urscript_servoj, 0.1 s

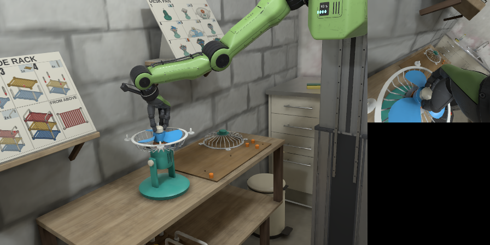R joints 43 28 40 -112 139, 477 -474 256, 8 4 -100, -95 -29 -9, 31, tips 16 25 124, 24 71 126, 6 70 126, -10 42 56. Torso joints 942. Base. Camera 1194 503 613, -63 -73 -27, -74 67 -7
servoj([0.7481, 0.4823, 0.6990, -1.9504, 2.4209])
rq_move(173)
set_thumb([0.016, 0.025, 0.124])
set_index([0.024, 0.071, 0.126])
set_middle([0.006, 0.070, 0.126])
set_ring([-0.010, 0.042, 0.056])
set_torso([0.942])
set_base([0.000, 0.000, 0.0000])

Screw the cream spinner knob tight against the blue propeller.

servoj([0.5906, 0.5037, 0.9819, -1.9390, 2.1150])
rq_move(135)
set_thumb([0.015, 0.016, 0.124])
set_index([0.024, 0.079, 0.125])
set_middle([0.006, 0.078, 0.125])
set_ring([-0.010, 0.041, 0.059])
